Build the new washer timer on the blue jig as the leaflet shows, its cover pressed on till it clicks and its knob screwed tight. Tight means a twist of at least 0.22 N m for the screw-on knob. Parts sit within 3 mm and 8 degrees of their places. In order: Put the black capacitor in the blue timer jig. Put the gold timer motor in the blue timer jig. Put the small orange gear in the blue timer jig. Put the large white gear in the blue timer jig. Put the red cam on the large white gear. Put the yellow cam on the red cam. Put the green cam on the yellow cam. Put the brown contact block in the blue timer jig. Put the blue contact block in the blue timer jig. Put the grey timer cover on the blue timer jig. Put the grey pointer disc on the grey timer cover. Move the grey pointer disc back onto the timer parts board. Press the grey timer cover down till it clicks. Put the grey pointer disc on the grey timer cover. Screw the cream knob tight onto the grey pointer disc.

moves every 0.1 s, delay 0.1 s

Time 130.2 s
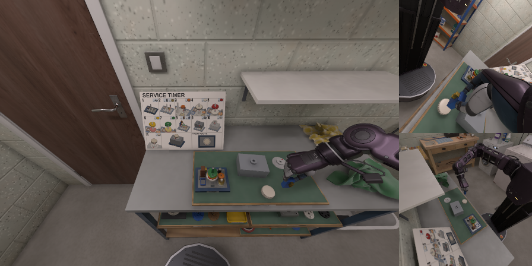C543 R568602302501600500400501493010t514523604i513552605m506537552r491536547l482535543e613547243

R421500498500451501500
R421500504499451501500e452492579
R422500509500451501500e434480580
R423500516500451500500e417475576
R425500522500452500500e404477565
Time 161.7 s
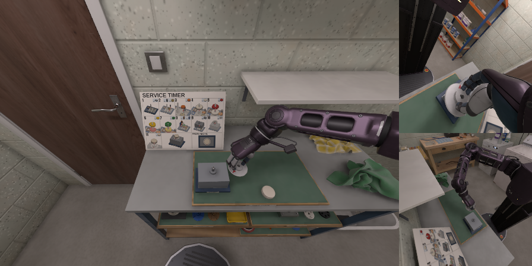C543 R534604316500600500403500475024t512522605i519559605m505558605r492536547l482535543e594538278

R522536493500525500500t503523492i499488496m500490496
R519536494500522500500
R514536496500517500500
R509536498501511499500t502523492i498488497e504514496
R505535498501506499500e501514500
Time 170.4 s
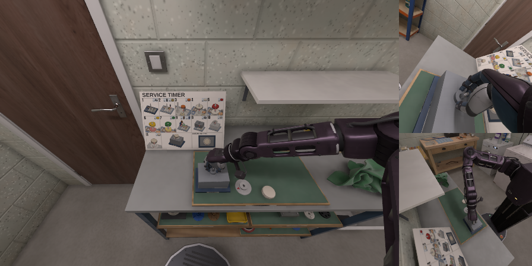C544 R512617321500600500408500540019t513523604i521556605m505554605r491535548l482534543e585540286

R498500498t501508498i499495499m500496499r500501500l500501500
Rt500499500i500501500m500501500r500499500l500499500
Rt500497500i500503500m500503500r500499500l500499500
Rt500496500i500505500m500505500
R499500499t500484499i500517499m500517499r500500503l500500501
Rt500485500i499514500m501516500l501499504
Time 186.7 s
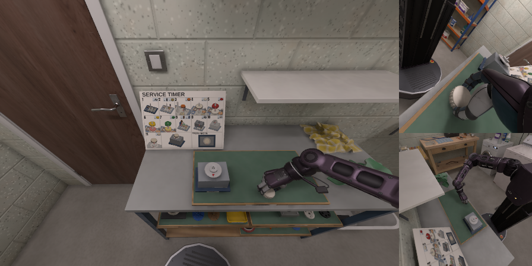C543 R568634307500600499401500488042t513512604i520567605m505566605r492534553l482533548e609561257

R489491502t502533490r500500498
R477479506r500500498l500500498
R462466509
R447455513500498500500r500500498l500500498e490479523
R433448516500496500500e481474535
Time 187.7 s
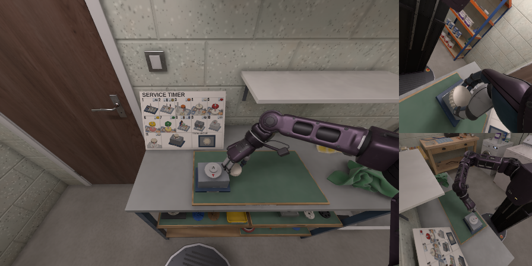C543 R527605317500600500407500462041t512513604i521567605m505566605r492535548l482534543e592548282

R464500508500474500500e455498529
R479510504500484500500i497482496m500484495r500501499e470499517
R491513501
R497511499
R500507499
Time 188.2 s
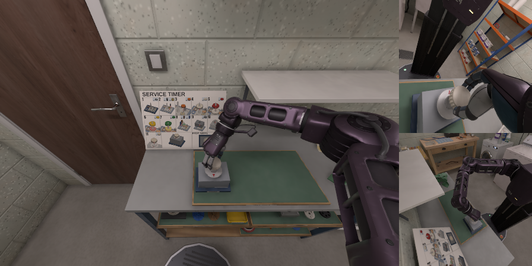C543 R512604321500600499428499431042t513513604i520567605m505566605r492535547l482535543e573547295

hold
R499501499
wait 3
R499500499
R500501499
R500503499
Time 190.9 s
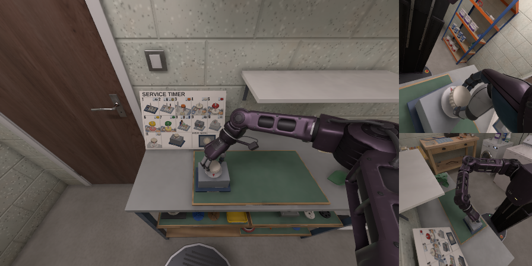C543 R512609321500600500407500463042t512513604i520567605m505566605r492536547l482535543e579549292

R500500498500540501500e514476486
R500500498500532501500
R500500499500518501500
hold
R499500499500502500500
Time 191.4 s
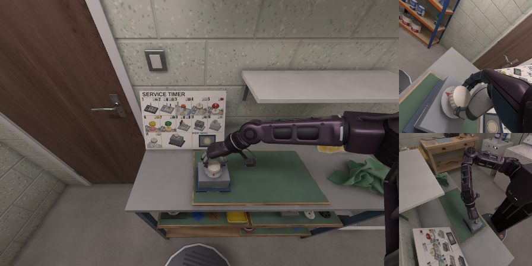C543 R513609321499600500401499514041t512513604i520567605m505566605r492536547l482535543e586538286

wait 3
Rt503518497i499491499m500492498
R499499499t500499500i500499500m500499500
Rt500498500i500502500m500502500
R498500498t500496500i500504500m500504500
R490501496t501489499i500510500m500510500r500500501l500500501
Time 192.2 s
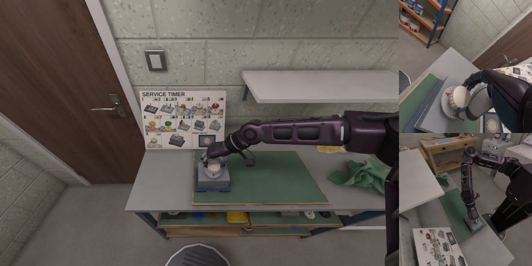C543 R512609321499600500401499514045t511510604i520568605m505568605r492536547l482535543e585538286

R480500493501499499500t501483499i500516500m500516500r500499505l500499504
R472500488501497499500t501488500i500509500m500510500r500499504
R469500485500495499500t501494500m500504500l500499502
R469500492500494500500t501502501i500498500r500498503l501498503
R470499504500493500500t500508502m500499500l501499503e478504514
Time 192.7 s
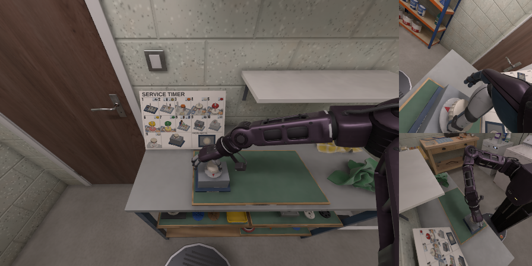C543 R504610317500600500401500511080t514489603i520581605m505582605r492535551l482534546e579535290

R478499519501493500500t496510502l501499502
R489500528501493500500t492511502r500500502l500500501
R507501528501492501500t486508501l500500501
R522503521500492501500t485500500
R531502506500492501500t489495499r500501501
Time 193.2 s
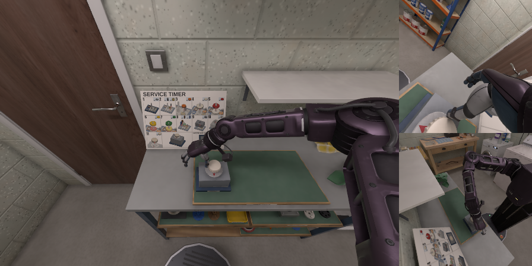C543 R497609324501600501400501501063t518506606i520581605m505581605r492533554l482532549e573541295

R531501490500492500500t494490499
R521500475500493500500t499489499e521499487
R508500467500493500500t505490499e514494490
R491500468500493500500t509495500
R478500475500493500500t512502501
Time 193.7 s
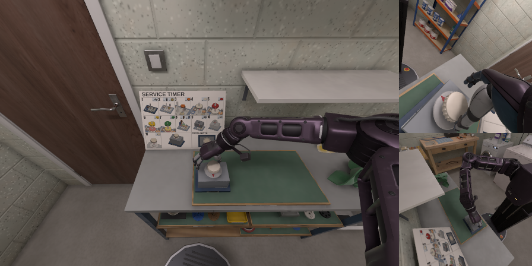C544 R507610319500600501401500489075t501493602i520581605m505581605r492534555l482532550e581544289

R469499489499493500500t509507502
R468500504499493500500t502510502
R478500519500493500500t496509501
R492500528501493500500t493508501
R509501528501492500500t490503501e495513504
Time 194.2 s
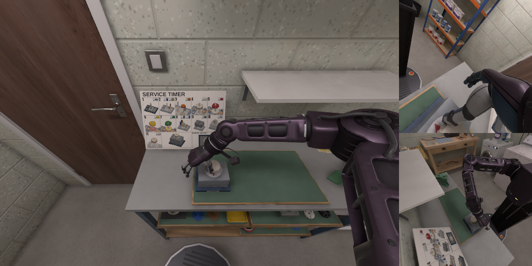C543 R497610316500600500402500478070t525498604i520581605m505581605r492534555l482532550e574545295

R522502521500492501500t489496500e504510499
R531503506500492500500t488490499
R532503491500493500500t494485499
R523501476500493500500t500486499
R509500467500493500500t507490500
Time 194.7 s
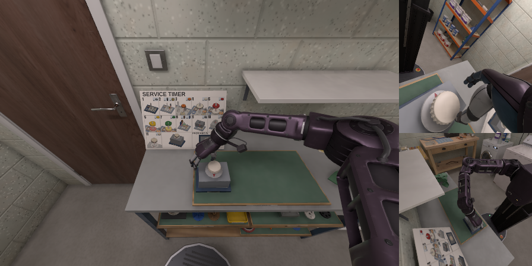C544 R505610322500600501406500466065t502503604i520581605m505581605r492534555l482532550e577548293

R492500468500493500500t510496501
R478500475499493500500t511503502e490496506
R470500490499493500500t507508502
R469500504500493500500t501513503
R479501519500493500500t494512502
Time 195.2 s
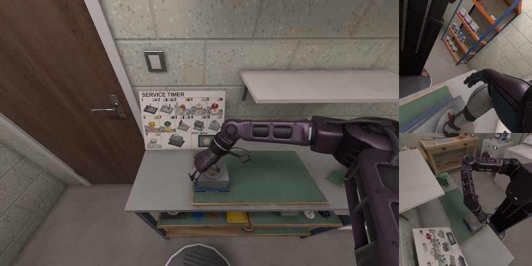C543 R502610311500600500410500456081t520488602i520581605m505581605r492534555l482532550e576548294

R492501528500493501500t490510502
R509503529500492501500t488503501
R522503522500492501500t487495500
R532503507500492500500t487487499e513504494
R533502492500493500500t494483498e520498490
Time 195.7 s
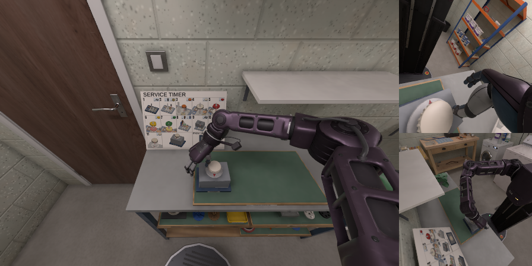C543 R501610320500600501416500446055t512513605i520581605m505581605r492534555l482532550e571552297

R524501476500493500500t502485498
R511500467500493500500t509491500
R493499468500493500500t512498501
R478500474499493500500t512505502
R470500489499493500500t505509502
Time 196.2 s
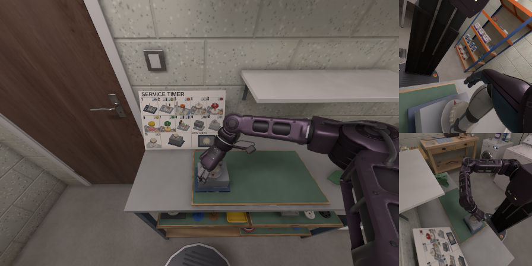C544 R509610312500600501422501437081t506488602i520581605m505581605r492534555l482532550e577550292

R470501505499493500500t498510502e472501514
R479501520500493500500t494509502
R492502529500493501500t485506502
R509503530500494501500t485498500
R522503524t486490499
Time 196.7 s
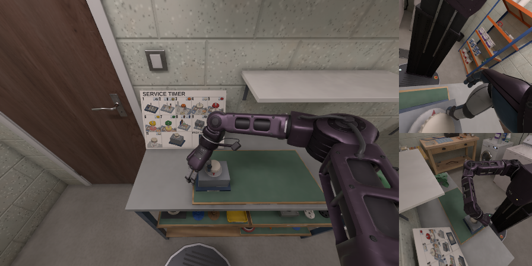C543 R499609314501600501430501429059t522509605i520581605m505581605r492534555l482532550e568550299

R530502509t493485498
R530501496t500485499e522497490
R521500495t505489499e515494493
R511499502t509496500e504493498
R505499509t507501501e499496500
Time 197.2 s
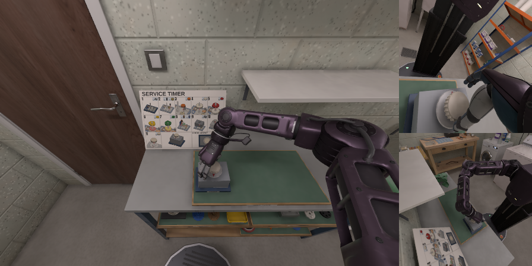C544 R510610317500600501432500427075t505494603i520581605m505581605r492534555l482532550e572551296

R504501510t505504501e496497502
R503501506t502505501e499497500
R502500502t501504501
hold
hold
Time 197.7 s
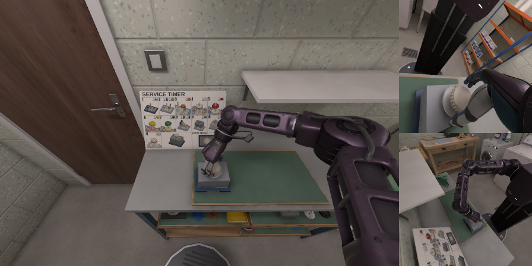C544 R512611321500600500432500427071t512497604i520581605m505581605r492534555l482532550e572550296

hold
R498499499t500505500i500496500m500495500
R497499499
Ri500496500m500495500
Rt500504500i500496500m500495500
Rt500504500i500496500m500495500
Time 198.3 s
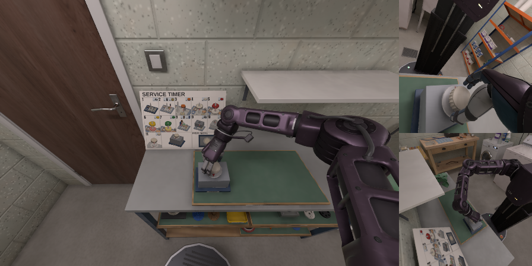C543 R512611321500600500432500427061t513503605i520577605m505576605r492534555l482532550e572550296

Rt500504500i500496500m500495500
Rt500504500i500496500m500495500
Rt500504500i500496500m500495500
Rt500504500i500496500m500495500
Rt500504500i500495500m500495500
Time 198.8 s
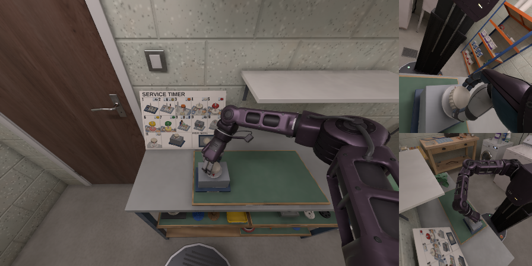C543 R512611321500600500432500427048t513508605i520570605m505568605r492534555l482532550e572550296

Rt500499500i500495500m500495500
Ri500495500m500500499
Rt500508500i500497500m500496499
Rt502527495i499490498m500488496r500500498l500501499
Rt504541487i498482496m499481494l501500498
Rt505544483i498479494m499479492r500500497
Rt505544483i498476494m500477492l501500498e503510499
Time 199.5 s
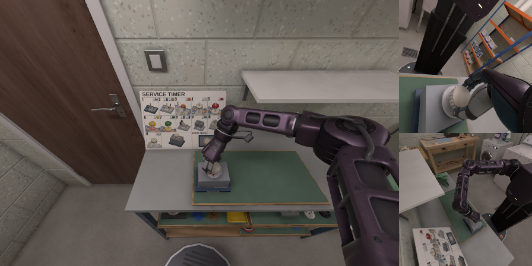C544 R512611321500600500432500427042t512511605i520566605m505565605r492534554l482533549e572550296

Rr500500498l500500498e504515499
R499500498500504500500m500477492r500500498l500500498
R499500498500510500500t505544482r500500498l500500498
R499499498500520500500
R499499499500529500500r500500498l500501498
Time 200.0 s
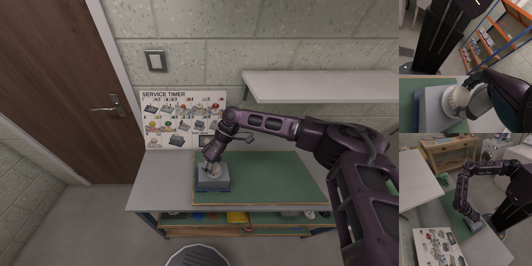C544 R512611321500600501428500431041t511512605i521565605m505565605r492534551l483533546e574554295

R499499499500532500500
R499499499500531500500
R499500499500528500500t507544482r499501498l500501499
R499500499500527501500e515488489
R499499498500526501500
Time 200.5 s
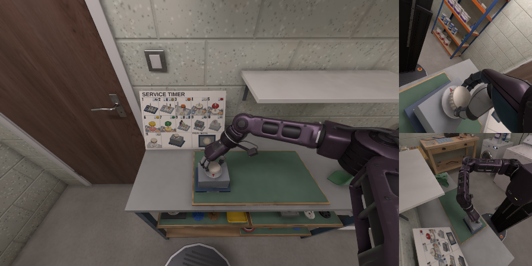C543 R512611321500600500403501475041t510512605i521565605m505565605r492534548l482534544e583552290

R498499498500527500500
R498499499500527500500
R498499499500527500500t510544482r500501499l500501499
R498500499500527500500e497469496
R499500499500527500500
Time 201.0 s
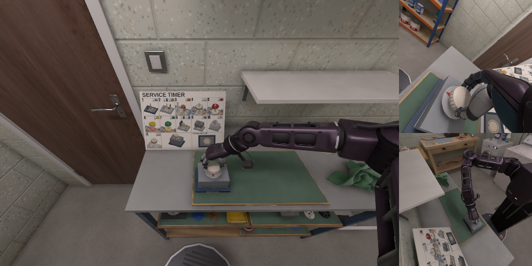C543 R512611321500600500401500514040t509512604i521565605m505565605r491535547l482535543e587544286

R499500499500527500500t512544482r500501500e492472498
R499500498499526500500e498489498
R499500498499526500500
R499500499500527500500t514544481
R498499499501525500500
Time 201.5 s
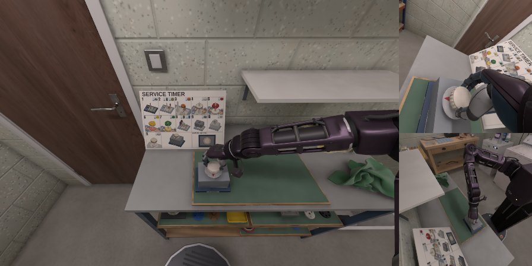C544 R512610320500600500418500557040t507512604i521564605m506565605r492536547l482535542e585534285

R498499499501519500500
R498500499500513500500t516544481m498476491
R498500499500511499500
R498499499500510499500t517544481i496477493
R498500499500498500500
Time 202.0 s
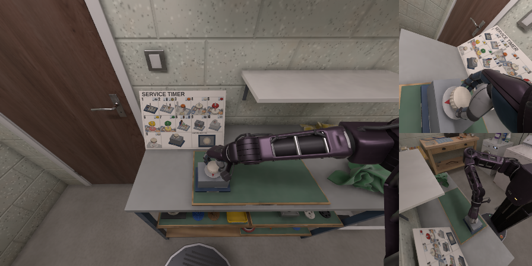C543 R512610321500600501434499575040t507512604i522564605m504565605r492536547l482535542e587541285

Rt518545480
hold
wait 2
R498499499t513533490i497483496m501484495
Rt504510499i499495499m500495499
Rt500499500i500501500m500501500
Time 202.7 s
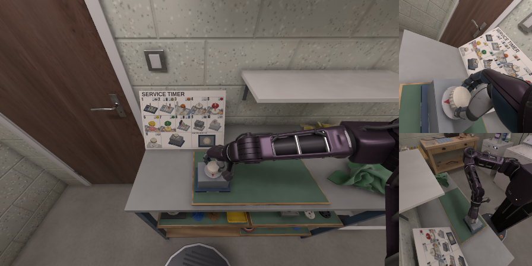C544 R512610321499600500431499572041t510511604i521565605m504564605r492536547l482535542e587540285

R498499498t500497500i500504500m499503500
Rt502495499i500506500m499505500
R499499499t504484499i500518500m500518500r500498502l500499501
R499497500i499514500m502519499r500498505l500498504
R499493500t502492500i499508499m502510499r500499504l501497504
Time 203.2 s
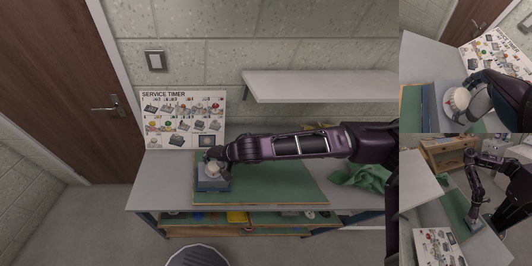C543 R512610321499600500432499573065t511500604i521578606m503577606r492535548l482535543e587541285

R499483500501500500500t501500500m502500499r500500503l501499505
R499473499503499500500t501503501i500499500r500500502
R499467498511497500500e506482489
R499467497520493499500r500500502l500500502
R499470495532488500500t500501500
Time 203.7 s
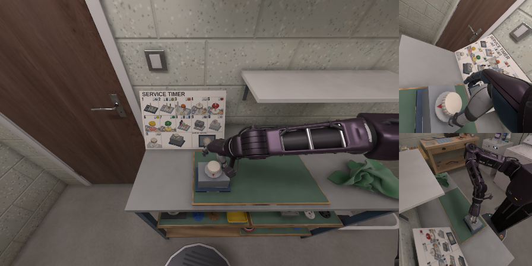C543 R512600321499600509430493571071t513497604i520581605m505581605r492534553l482533548e589535282

R500473495539483501500r500500502
R501478495540481503500
R501482495537480503500
R500488497527484502500r500500501
R499493498517490501500
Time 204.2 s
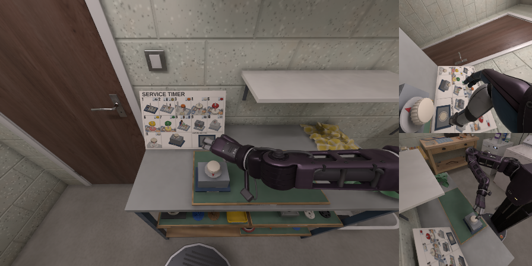C543 R512588320488581558417460539070t513498604i520581605m505581605r492534555l482533550e600546272

R499498500508495500500
R499499500503498500500
R499500500
hold
hold
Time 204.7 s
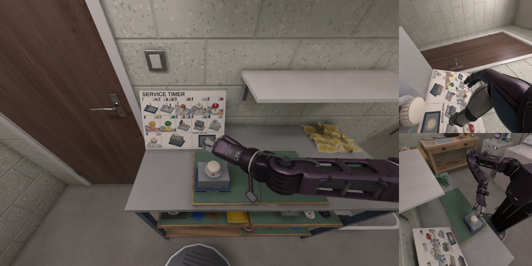C543 R512586320482571568414455524070t513498604i520581605m505581605r492534555l482533550e603551269

hold
hold
hold
hold
hold
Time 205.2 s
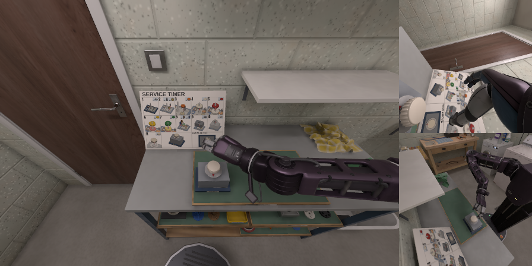C543 R512586320482571568414455524070t513498604i520581605m505581605r492534555l482533550e603551269

done
